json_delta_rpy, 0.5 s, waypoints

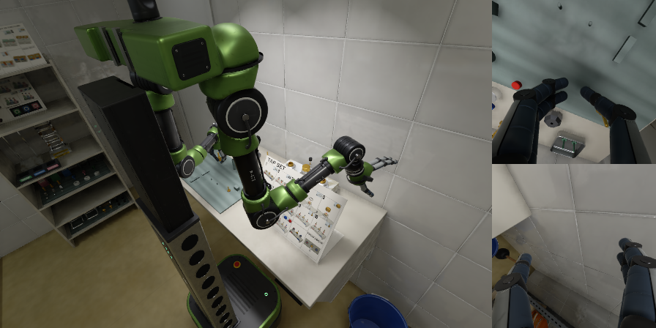R 539 -436 294, 78 -37 -50, 51 -9 86, 126, tips 0 -75 146, 12 74 147, -12 74 147. L 356 388 96, 3 -5 -100, -33 94 -6, 18, tips 0 18 145, 12 -17 147, -12 -17 147. Base. Camera -227 -632 939, 48 63 -61, 73 -67 -12

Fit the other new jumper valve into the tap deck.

{"right": {"position": {"x": 0.0, "y": 0.1, "z": 0.0}, "rotation": {"roll": 0.1, "pitch": 0.0, "yaw": 0.0}, "thumb": {"thumb_x": 0.0, "thumb_y": 0.1, "thumb_z": 0.0}, "index": {"index_x": 0.0, "index_y": -0.1, "index_z": 0.0}, "middle": {"middle_x": 0.0, "middle_y": -0.1, "middle_z": 0.0}}, "left": {"position": {"x": -46.2, "y": -17.8, "z": -2.7}, "rotation": {"roll": 0.4, "pitch": 0.6, "yaw": 13.1}, "thumb": {"thumb_x": 0.0, "thumb_y": 0.1, "thumb_z": 0.0}, "index": {"index_x": 0.0, "index_y": 0.2, "index_z": -0.1}, "middle": {"middle_x": 0.0, "middle_y": 0.5, "middle_z": 0.0}}, "base": {"forward": 0.0, "left": 0.1, "turn_left": 0.0}}
